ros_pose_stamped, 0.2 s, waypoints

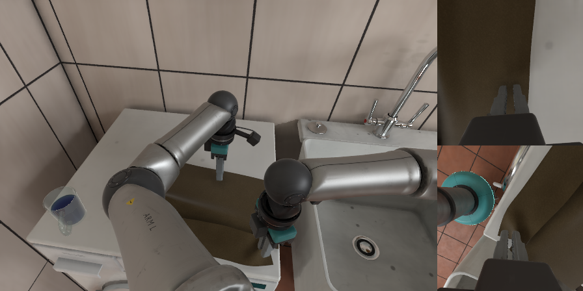R 260 143 45, -1 1 -100, 91 43 0, 6. L 466 267 26, -1 1 -100, 100 0 -1, 10. Camera 30 215 553, 72 10 -69, 14 -99 1
right_pose: {position: {x: 0.2602, y: 0.1427, z: 0.0447}, orientation: {x: -0.536, y: -0.844, z: -0.001, w: 0.004}}
right_gripper: {position: 0.0061}
left_pose: {position: {x: 0.4656, y: 0.2671, z: 0.0261}, orientation: {x: -0.708, y: -0.707, z: 0.003, w: 0.007}}
left_gripper: {position: 0.0101}

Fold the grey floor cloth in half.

right_pose: {position: {x: 0.2596, y: 0.1425, z: 0.0370}, orientation: {x: -0.537, y: -0.844, z: -0.001, w: 0.004}}
right_gripper: {position: 0.0101}
left_pose: {position: {x: 0.4658, y: 0.2674, z: 0.0249}, orientation: {x: -0.707, y: -0.708, z: 0.002, w: 0.003}}
left_gripper: {position: 0.0071}
